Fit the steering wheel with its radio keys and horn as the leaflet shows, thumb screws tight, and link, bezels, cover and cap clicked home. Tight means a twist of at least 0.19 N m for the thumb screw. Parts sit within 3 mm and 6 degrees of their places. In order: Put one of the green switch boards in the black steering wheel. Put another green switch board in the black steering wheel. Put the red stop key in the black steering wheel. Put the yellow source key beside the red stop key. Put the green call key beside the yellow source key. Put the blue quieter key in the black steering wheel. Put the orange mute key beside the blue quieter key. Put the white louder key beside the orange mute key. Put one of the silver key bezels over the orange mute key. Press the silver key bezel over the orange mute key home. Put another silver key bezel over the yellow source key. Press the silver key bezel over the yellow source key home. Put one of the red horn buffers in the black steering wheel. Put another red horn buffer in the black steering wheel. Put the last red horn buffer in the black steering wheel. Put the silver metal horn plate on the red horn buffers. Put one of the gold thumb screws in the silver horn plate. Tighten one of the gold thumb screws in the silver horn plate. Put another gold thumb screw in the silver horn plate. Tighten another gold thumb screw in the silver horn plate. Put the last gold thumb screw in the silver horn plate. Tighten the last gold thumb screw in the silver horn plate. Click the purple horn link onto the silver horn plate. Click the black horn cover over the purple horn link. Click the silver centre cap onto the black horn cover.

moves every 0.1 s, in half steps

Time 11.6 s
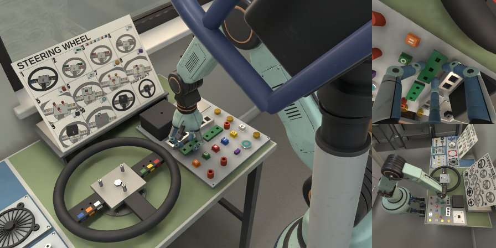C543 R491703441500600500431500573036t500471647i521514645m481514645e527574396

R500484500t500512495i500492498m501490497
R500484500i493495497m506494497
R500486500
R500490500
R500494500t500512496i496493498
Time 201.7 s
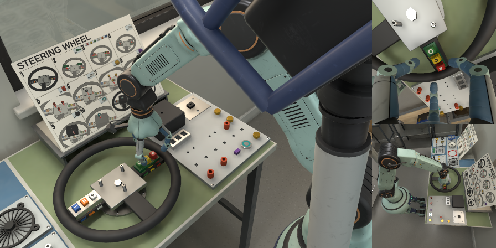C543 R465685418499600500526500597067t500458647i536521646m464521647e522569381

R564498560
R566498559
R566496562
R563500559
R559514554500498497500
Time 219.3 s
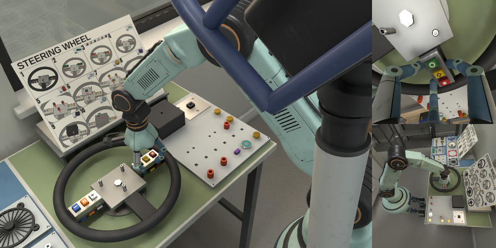C543 R460695415503600499527500596047t500470646i530518647m474514646e515575383

R500502500
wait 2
Rt500501500m501501500
Rt500499500i498499500m500502500
Rt500495500i501500500m496503500
Rt500493500i503501500m494505500
Rt500493501
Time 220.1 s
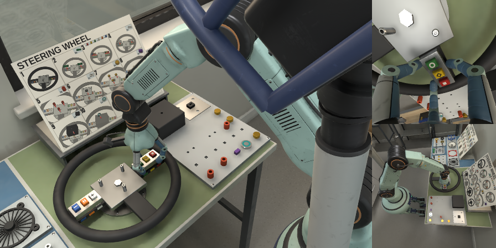C543 R460695415503600499527500596054t500465646i531518647m470517646e515575383

Rt500496500
hold
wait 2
R500496500
R500492500
R500490500
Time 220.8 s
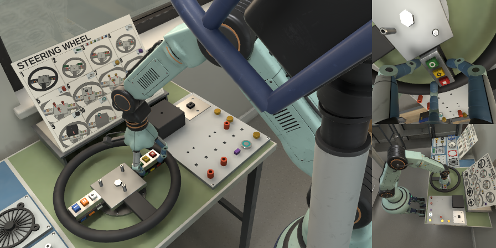C543 R460694415503600499527500596060t500461646i533519647m467519646e516575383

R499488501t500501500
R500488503501500504500
R503490506503502506500t500504500i495498500m504498500
R505492506503502506500t500504500
R503496506t500504500i495498500m504498500
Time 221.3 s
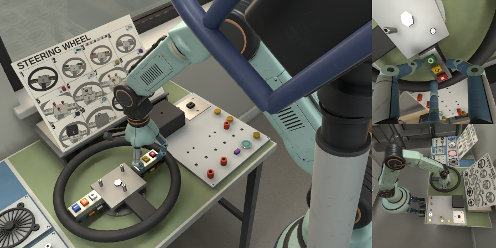C543 R460691416501600500528500596056t500464646i531518647m468518646e518573382

Rt500504500i497498500m504498500
Rt500506499i492495498m507495498
R500500500t500504500i496497500m503498500
Rt500504500i497498500m503498500
Rt500503501m502499501
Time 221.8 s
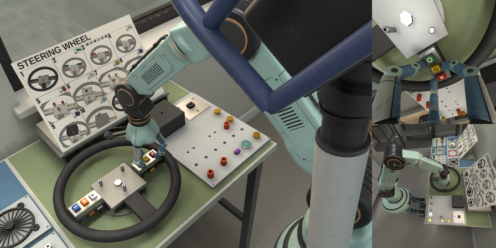C543 R460691416500600500528500596041t500471646i524514646m475514646e518573382

Rt500507498i490494496m509495497
Rt500501500i499500500m502499500
Rt500508497i490494496m509495496
Rt500498501i504503502m497502502
hold
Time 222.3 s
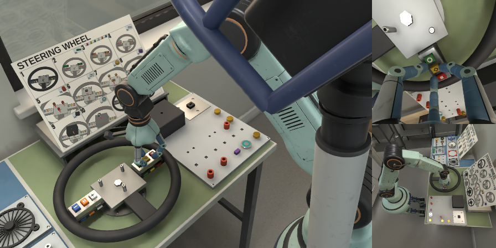C543 R460691416500600500528500596025t500478645i517510644m482510644e518573382

hold
R500502500t500498501
R500504500
R500506500i501500500
R500506500
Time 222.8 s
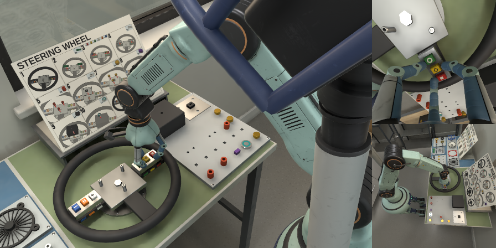C543 R460691416500600500528500596036t500474646i522513646m477513646e518573383

R500508500
R500508500
R501510499
R501512499m499500501
Ri501500501
hold
hold
Rt500499501
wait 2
Rm498500502
hold
Ri502500501
R500514500
Rm497500501
R500510500
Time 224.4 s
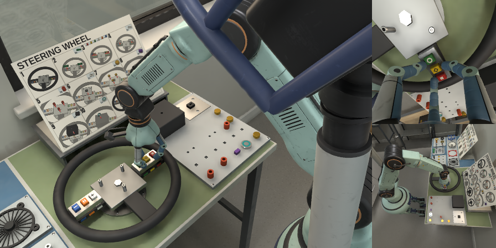C543 R460692416500600500528500596036t500474647i523513647m478513647e518573383

R500506500
R501502499
R501498499t500499500
R500498500
hold
